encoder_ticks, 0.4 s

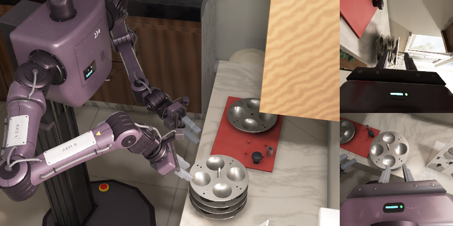R joints 63 65 -58 120 -65 -15 -80, 520 -178 213, 49 35 -80, 57 -82 0, 34. L joints -17 31 -40 120 23 -6 -79, 458 45 125, 91 -40 -10, 9 -4 100, 44. Torso joints 780. Base. Camera 931 -1078 1387, -33 65 -69, 91 41 -4
2767,2791,1386,3409,1308,1880,1139,34,1851,2402,1587,3411,2311,1980,1151,44,780,0,0,2048

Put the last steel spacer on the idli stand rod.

2795,2582,1343,3299,1309,1774,1147,34,1748,2601,1718,3452,2288,2038,1325,56,780,0,0,2048
